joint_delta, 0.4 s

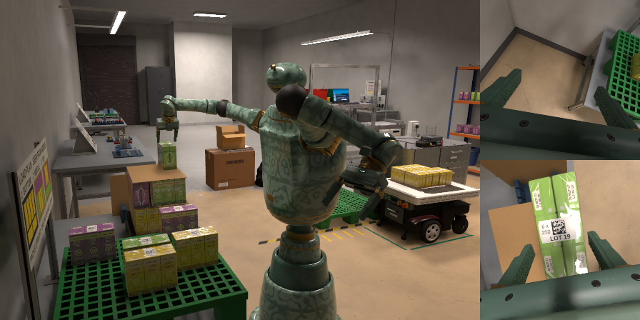R joints 133 74 -122 74 -139 112 47, 460 -645 523, 3 -35 -94, -100 -7 -1, 81. L joints 129 26 88 135 55 131 -17, 220 559 515, 74 16 -66, 21 -98 0, 110. Torso joints 321. Base. Camera 794 1276 838, -36 -91 -22, -93 37 0

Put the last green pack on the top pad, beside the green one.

R503492526678488549566502 L500500500500500500500500 B500500500
